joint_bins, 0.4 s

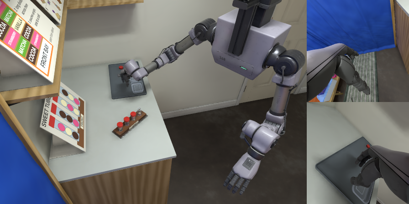R joints -3 42 101 7 -109 109, 352 -589 90, 1 0 -100, -32 -95 0, 43, tips 15 18 124, 23 76 125, 5 76 125, -11 40 66, -27 38 59. L joints 4 14 127 12 -93 8, 457 313 154, 0 0 -100, -100 0 0, 96, tips 15 12 123, 26 -105 124, 5 -106 125, -16 -106 122, -40 -102 103. Torso joints 619. Base. Camera 1023 394 1040, -50 -52 -70, -72 69 0

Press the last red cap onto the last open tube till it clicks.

93 184 103 195 165 175 115 128 128 128 128 128 128 128 128 128 128 128 128 128 128 128 128 128 128 128 128 128 255 128 128 128 128 128 128 128 128 128 128 128 128 128 128 128 128 128 128 128
